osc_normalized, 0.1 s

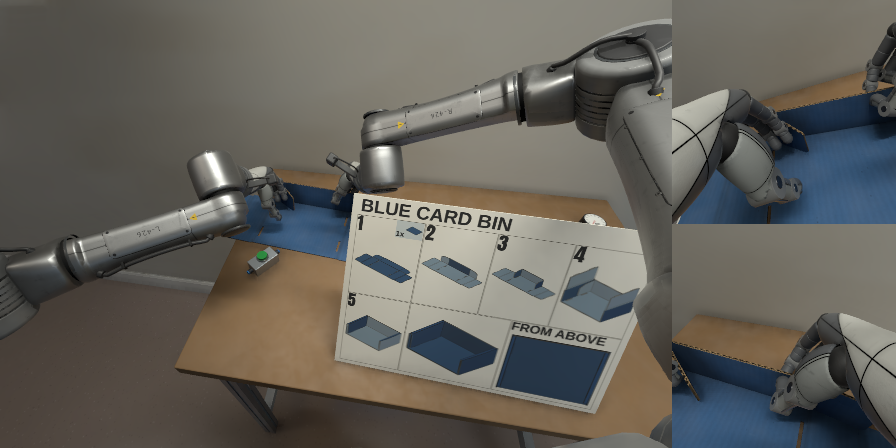R 703 -98 887, 16 47 -87, 91 -40 -5, 0, tips 19 45 120, 19 59 122, 7 48 68, -11 47 59. L 689 42 889, 2 -30 -95, -99 10 -5, 45, tips 14 -20 134, 26 -81 136, 6 -82 136, -11 -82 131. Base. Head -9 47. Camera 133 -12 1407, 67 -10 -73, -15 -99 0

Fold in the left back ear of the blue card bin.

[0.000, 0.000, 0.000, 0.000, 0.000, 0.000, 1.00, 0.000, 0.000, 0.000, 0.000, 0.000, 0.000, 0.000, 0.000, 0.000, 0.000, 0.000, 0.000, -0.010, 0.039, 0.056, -0.011, 0.053, 0.051, 0.15, 0.000, 0.000, 0.000, 0.000, 0.000, 0.000, 0.000, 0.007, 0.000, 0.000, 0.000, 0.000, 0.000, 0.000, 0.000, 0.000, 0.000]
